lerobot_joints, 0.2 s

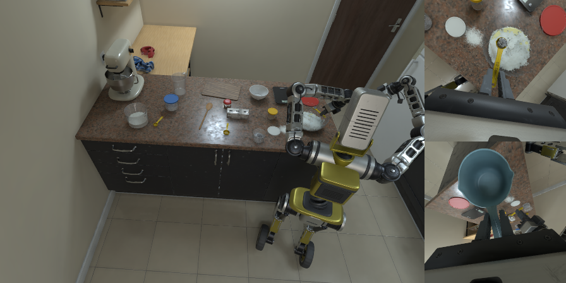R joints 113 32 -81 61 -54 95 -47, 522 -126 324, 3 57 -82, -100 5 0, 19. L joints 131 18 -107 99 107 -95 -59, 432 88 224, 27 29 -92, 74 -67 1, 13. Torso joints 401. Base. Camera -893 361 1213, 63 21 -74, 36 -93 3
{"right_j1.pos": 113.0, "right_j2.pos": 32.2, "right_j3.pos": -81.3, "right_j4.pos": 61.2, "right_j5.pos": -54.1, "right_j6.pos": 94.9, "right_j7.pos": -46.7, "right_grip.pos": 17, "left_j1.pos": 130.9, "left_j2.pos": 17.9, "left_j3.pos": -107.3, "left_j4.pos": 98.7, "left_j5.pos": 107.5, "left_j6.pos": -94.5, "left_j7.pos": -59.3, "left_grip.pos": 12, "t1.pos": 401.4, "forward.pos": 0.0, "left.pos": 0.0, "turn_left.pos": 0.0}

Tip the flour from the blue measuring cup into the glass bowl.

{"right_j1.pos": 113.0, "right_j2.pos": 32.1, "right_j3.pos": -81.3, "right_j4.pos": 61.3, "right_j5.pos": -54.2, "right_j6.pos": 94.9, "right_j7.pos": -46.6, "right_grip.pos": 0, "left_j1.pos": 130.9, "left_j2.pos": 18.1, "left_j3.pos": -107.3, "left_j4.pos": 98.8, "left_j5.pos": 107.4, "left_j6.pos": -94.4, "left_j7.pos": -59.3, "left_grip.pos": 0, "t1.pos": 401.4, "forward.pos": 0.0, "left.pos": 0.0, "turn_left.pos": -3.2}
